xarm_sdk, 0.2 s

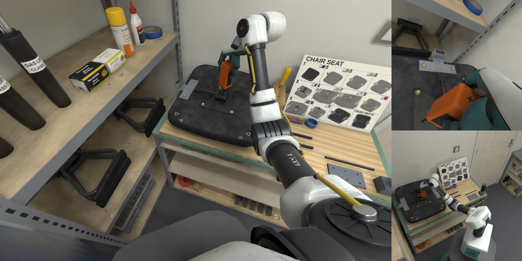R 598 -360 299, 2 2 -100, 96 27 2, 36, tips 17 19 125, 24 70 126, 6 70 125, -11 43 56, -22 42 51. Base. Head -20 50. Camera 74 -31 677, 59 -22 -78, -34 -94 0
arm.set_servo_cartesian([598.2, -359.8, 299.3, 178.7, -1.1, 105.8])
arm.set_gripper_position(317)
arm.move_thumb(16.6, 19.4, 124.5)
arm.move_index(23.7, 70.3, 125.6)
arm.move_middle(6.4, 70.0, 125.1)
arm.move_ring(-10.5, 43.1, 56.2)
arm.move_little(-21.9, 41.8, 51.0)
base.move(0.0, 0.0, 0.0)
head.move(-19.9, 50.0)

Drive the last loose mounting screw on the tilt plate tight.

arm.set_servo_cartesian([626.7, -326.9, 301.3, 178.8, -1.2, 111.8])
arm.set_gripper_position(186)
arm.move_thumb(18.3, 54.4, 113.5)
arm.move_index(21.7, 52.8, 120.4)
arm.move_middle(5.1, 54.4, 118.9)
arm.move_ring(-10.7, 43.3, 56.1)
arm.move_little(-21.1, 41.0, 51.7)
base.move(-0.1, 0.1, 0.0)
